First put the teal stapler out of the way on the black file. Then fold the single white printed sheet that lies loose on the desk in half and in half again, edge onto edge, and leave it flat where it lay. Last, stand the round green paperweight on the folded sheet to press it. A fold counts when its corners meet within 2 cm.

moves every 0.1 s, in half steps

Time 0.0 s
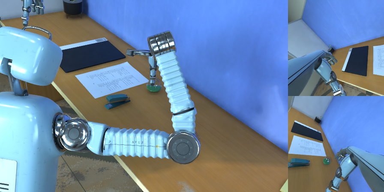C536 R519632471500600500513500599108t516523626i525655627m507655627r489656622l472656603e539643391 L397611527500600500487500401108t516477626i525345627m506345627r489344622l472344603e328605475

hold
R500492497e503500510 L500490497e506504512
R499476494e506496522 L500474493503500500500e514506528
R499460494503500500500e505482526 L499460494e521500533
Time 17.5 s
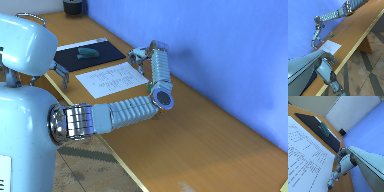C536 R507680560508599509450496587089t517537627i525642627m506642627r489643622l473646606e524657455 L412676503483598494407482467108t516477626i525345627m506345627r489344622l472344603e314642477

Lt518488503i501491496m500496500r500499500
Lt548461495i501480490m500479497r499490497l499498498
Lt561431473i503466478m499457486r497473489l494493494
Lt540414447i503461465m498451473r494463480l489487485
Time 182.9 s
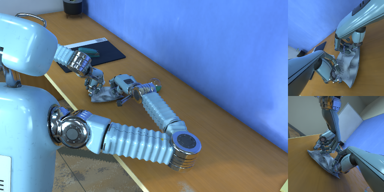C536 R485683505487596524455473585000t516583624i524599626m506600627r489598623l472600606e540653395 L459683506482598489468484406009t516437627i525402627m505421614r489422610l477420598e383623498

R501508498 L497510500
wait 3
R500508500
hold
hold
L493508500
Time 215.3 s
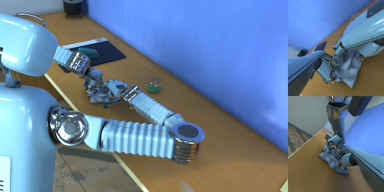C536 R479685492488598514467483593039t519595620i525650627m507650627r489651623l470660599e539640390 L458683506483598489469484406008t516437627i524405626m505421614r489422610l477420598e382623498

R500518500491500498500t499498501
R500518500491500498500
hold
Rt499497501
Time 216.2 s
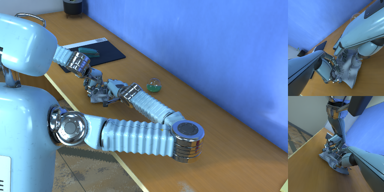C536 R478685493488599512467485593038t519595620i525649627m506649626r489649623l470660599e540639391 L458683506483598489469484406008t516437627i524405626m505421614r489422610l477420598e382623498

R501518498t501497502i500493501r500494500
R501518498
hold
hold
hold
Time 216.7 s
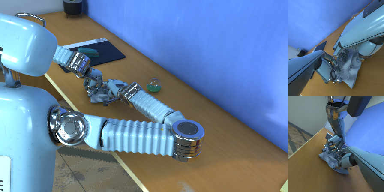C536 R478685493488599512467485593036t519593621i525646627m507646627r489643623l470660599e540638391 L458683506483598489469484406007t516437627i524405626m505421614r489422610l477420598e382623498

Rt500498501
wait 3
R502522497498500499500t499498501
hold
hold
R503520500t500497501
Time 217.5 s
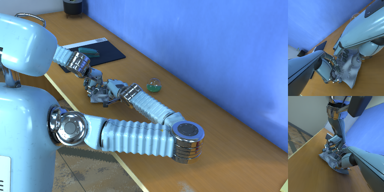C536 R478685493488599513466484593035t518594621i525646627m506645627r489643623l470660599e539639390 L458683506483598489469484406008t516437627i524405626m505421614r489422610l477420598e382623498

hold
hold
Rt500497501
hold
Ri500494500m500495500r500497500
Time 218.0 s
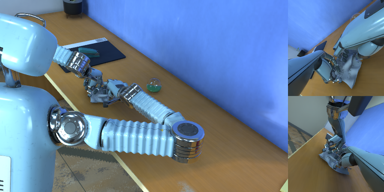C536 R478685493488598513466484593034t519594620i525646627m506644627r489643623l470660599e540639391 L458683506483598489469484406007t516437627i524405626m505421614r489422610l477420598e382623498

hold
hold
Rm500496501
R502518497
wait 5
L497494500
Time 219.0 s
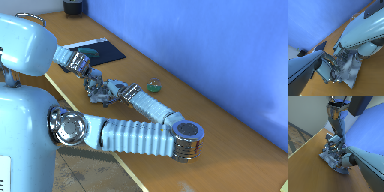C536 R478685493489599513466484593033t519594620i525644626m507643626r489640622l470660599e540639391 L458683506483598489469484406007t516437627i524405626m505421614r489422610l477420598e382623498

L495484504
L489482512
L485488516
L484498518
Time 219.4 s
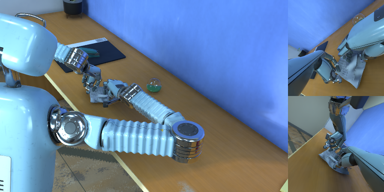C536 R478685493488598513466484593032t519594620i525643626m507643626r489640622l470660599e540639391 L456680508482598489469484406009t516437627i525403627m505421614r489422610l477420598e379622498

L485506516
L490512510
L496516505
L499518502
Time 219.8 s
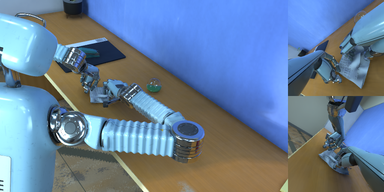C536 R478685493488598513466484593032t519594620i525643626m507643626r489640622l470660599e540639391 L454681510483598489469484406008t516437627i525404627m505421614r489422610l477420598e377623499

L497522500
hold
L497518500
hold
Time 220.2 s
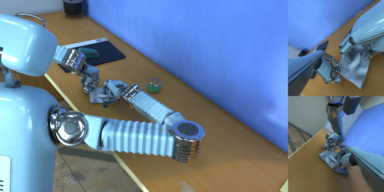C536 R478685493488598513466484593032t519594620i525643626m507642626r489640622l470660599e540639391 L454682510483598490469485406007t516437627i524406626m505421614r489422610l477420598e377624499

hold
R504518498496498499500
R504518498496494499500
R504518498494490498500
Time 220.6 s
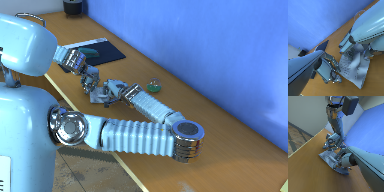C536 R478685493488598513465484592032t519594620i525643626m507642626r489640622l470660599e539638391 L454683510483598490469485406007t516437627i524406626m505421614r489422610l477420598e377624499

R502518497494490498500
R502518497496492499500t498497501
R502518497496492499500
Rt496497501
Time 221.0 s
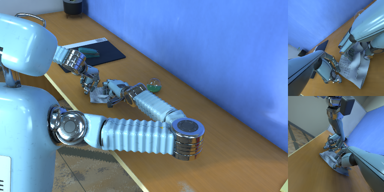C536 R479685493487598512459484590031t520594620i525643626m506641626r489640622l470660599e539636391 L454683510483598490469485406008t516437627i524405626m505421614r489422610l477420598e377624499

R500516497 L498510499
Rt495498501
hold
Rt497498501
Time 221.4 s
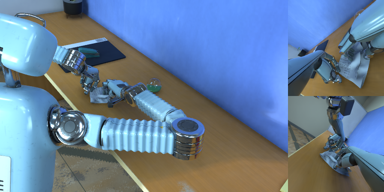C536 R478685493487598512458484589031t518594620i525643626m506641626r489640622l470660599e539636391 L454683510483598490469485406008t516437627i524405626m505421614r489422610l477420598e377624499

Rt499497501
Rt501497501i500492501m501492501r500492500
Rt502497502i500491501m501491501r500491500
Rt503497502
R502518497i500493501
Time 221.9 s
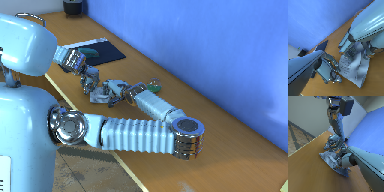C536 R479685493487598512458484589029t519593621i525639626m507637627r489632622l470660599e539636391 L454683510483598489469484406008t516437627i524405626m505421614r489422610l477420598e377624499

hold
Rt501498501
Rt499498501
Rt498498501
Rt497498500
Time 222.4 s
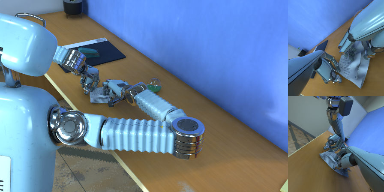C536 R479684493487598512458484589028t519593621i525637627m507637627r489632622l470660599e539636391 L454683510483598490469484406008t516437627i524405626m505421614r489422610l477420598e377624499

hold
R502520497
hold
hold
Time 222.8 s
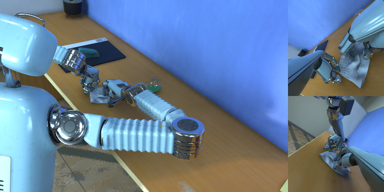C536 R478685493487598512458484589027t518593620i525636627m507636627r489632622l470660599e539636391 L454683510483598489469484406008t516437627i524405626m505421614r489422610l477420598e376624499

R502518497 L498496499
Rt499497502 L499486494
L505484486496500502500
Rt500497502 L511488478493500502500
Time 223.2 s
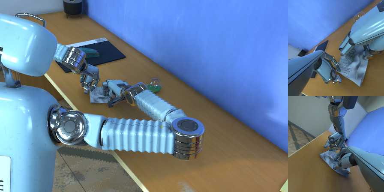C536 R478685493487598512458484589026t518593621i525636627m507636627r489632622l470660599e539636391 L454680507482598487469482407009t516437627i525403627m505421614r489422610l477420598e377623499

L516494475493500502500
R502520497t501497501 L516498475493500502500e524490495
L513504480493500502500
R502520497t501497501 L508508486
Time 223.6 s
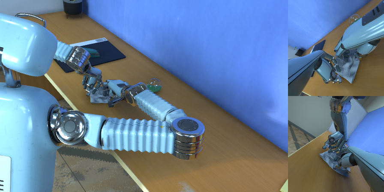C536 R479685493487598512458484589025t519593621i525635627m507635627r489632622l470660599e539636391 L457680502480597483469477408009t516437627i525403627m505421614r489422610l477420598e382621498

L503512492
L501516496
L501518498
R502518497 L500518500
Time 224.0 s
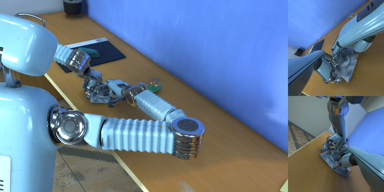C536 R479685493487598512458484589025t519594621i525635627m507635627r489632622l470660599e539636391 L458683501480597483469478408008t516437627i524404627m505421614r489422610l477420598e383623498

Rt500497502
hold
Rt499497501
hold
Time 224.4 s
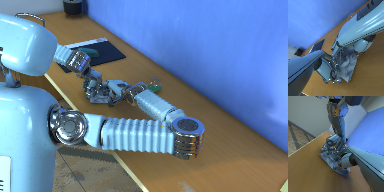C536 R479685493487599511458484589025t519594621i525635627m507635627r489632622l470660599e539636391 L458683501481597483469478408008t516437627i524405626m505421614r489422610l477420598e383623498

L500510497
Rt499497501
hold
R502518497 L495510496
L494510495
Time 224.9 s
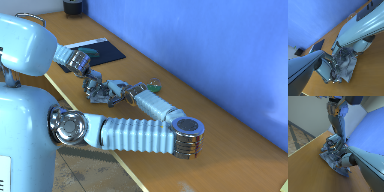C536 R478685493487598512458484589024t519594620i525634627m507635627r489631622l470660599e539636391 L458683501481597483469478407008t516437627i524404626m505421614r489422610l477420598e382623498

L492510494
L490510493
L489510494498500503500
Rt500497502 L491510496
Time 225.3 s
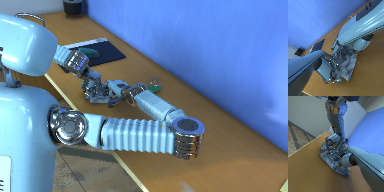C536 R478685493487598512457484589024t518594620i525634627m507635627r489631622l470660599e539636391 L457683500481597483469478408009t516437627i525402626m505421614r489422610l477420598e382623498

Rt501497502
hold
Rt502497501
hold
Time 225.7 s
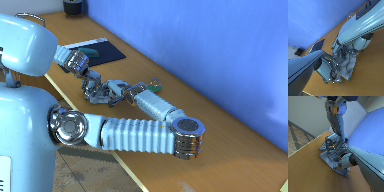C536 R479685493487598511457484589025t519594621i525634627m507636627r489631622l470660599e539636391 L457683500481597483469478408009t516437627i525402626m505421614r489422610l477420598e382623498

L493508500
R501518498494500498500 L492490501
R502518497492500497500 L490472503499502502500
L491470508500516500500
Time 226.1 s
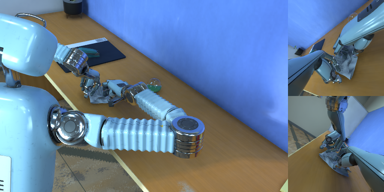C536 R478685493487599511457485589024t519593621i525634627m507635626r489631622l470660599e539635392 L455680500480596483469477408009t516437627i525403627m505421614r489422610l477420598e380622498

Rt499497502 L488482513500528500500
L482494517500534500500
Rt498498501 L481496519500536500500e437500501
L480496520500536500500
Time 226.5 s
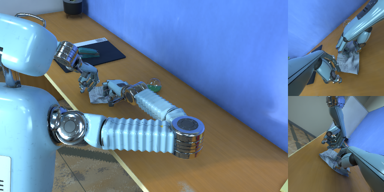C536 R478685493487599510457485589025t519593621i525634627m507635627r489631622l470660599e539636391 L452677503477597488447477418009t516437627i525403627m505421614r489422610l477420598e369621499

Rt498498501 L479496519501536498500
L479496519501536498500
L481498519500536500500
L481498519500536500500
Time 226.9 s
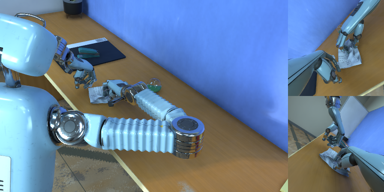C536 R478685493487599510457485589025t518593621i525634627m507635627r489631622l470660599e539636391 L447676508475597496427478436009t516437627i525403627m505421614r489422610l477420598e355623498

Rt499497501 L479498519500536500500
L479498519500536500500
L481498519500536500500
L479498519500536500500
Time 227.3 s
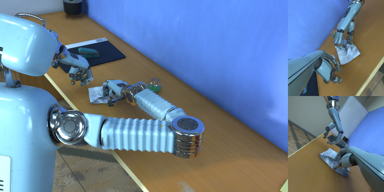C536 R478685493487599510457485589025t518593621i525634627m507635627r489631622l470660599e539636392 L442676512474597504412478458009t516437627i525403627m505421614r489422610l477420598e345626496

Rt500497501 L479496519500536500500
L480496520500534500500e474506491
L481498519500534500500e476508492
L480498517500536500500e484514495
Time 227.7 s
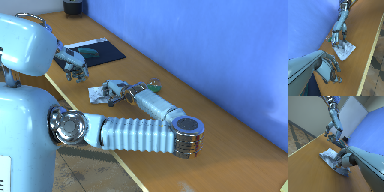C536 R478685493487599511457485589024t519594621i525634627m507635626r489631622l470660599e539636391 L438675516477597511404479484009t516437627i525403627m505421614r489422610l477420598e339628494

L479498519500536500500e491516498
L479498519500536500500e493518500
L479498519500536500500e500516503
L479498519502536501500
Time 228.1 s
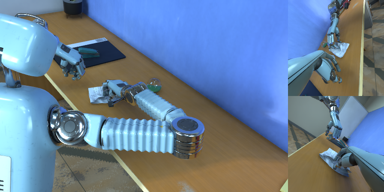C536 R478685493487599511457485589024t519594621i525634627m507635626r489631622l470660599e539636391 L433674520481597517403479511009t516437627i525403627m505421614r489422610l477420598e338632494

L481496519502536501500
L480496517500536500500
L481498516500532500500
L490500510500520500500
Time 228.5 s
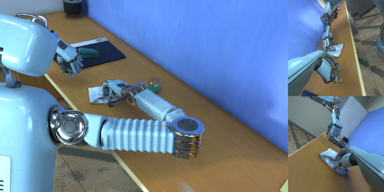C536 R478685493487599511457485589024t519594621i525634627m507635626r489631622l470660599e539636391 L429673524487597522409480536009t516437627i525403627m505421614r489422610l477420598e340635495

hold
Rt499497502
hold
hold
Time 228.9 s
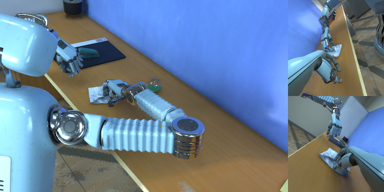C536 R478685493487599511457485589025t519594621i525634627m507635627r489631622l470660599e539636391 L429673525488597522410480539009t516437627i525403627m505421614r489422610l477420598e341635495

hold
Rt499497501 L499502504
L499504504502500501500
hold
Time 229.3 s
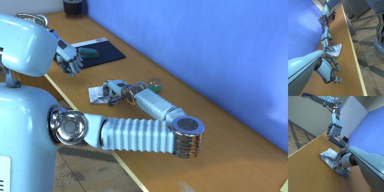C536 R478685493487599510457485589025t519593621i525634627m507635627r489631622l470660599e539636392 L429673525487597522410479539009t516437627i525403627m505421614r489422610l477420598e341635495

hold
hold
L500500503t504498500i501494502m500499501
Lt521483498i503472506m501483514r500494506l500499501
Lt542464483i505432495m501435524r498470520l496486509
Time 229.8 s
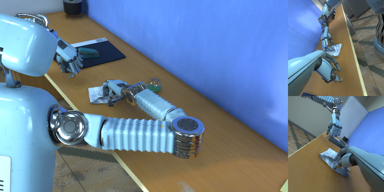C536 R478685493488599511457485589024t519594621i525634627m507635627r489631622l470660599e539636391 L429673525487597523410479539012t523434628i526393631m505417619r489421611l477420598e341635495

Lt545448462i505408465m500390501r495414513l488455514
Lt526446446i500432462m498387464r493394485l480422493
Lt500457451m498429454r494411459l482427475
Li498490487r497456463l490458472
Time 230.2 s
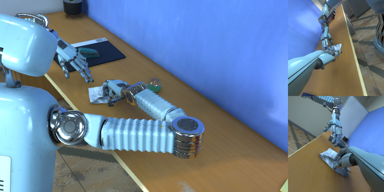C536 R478685493488599511457485589024t519594621i525634627m507635627r489631622l470660599e539636391 L429673525487597523410479539058t569371574i529303597m505289603r482310608l457343598e341635495

L500502500t489489487i500493489m500493489r499486483l500487486
Lt493496496r499495493l500492489
L494510501497500500500t496498498l500495493
Rt500497501 L483528502493498502500l499497494
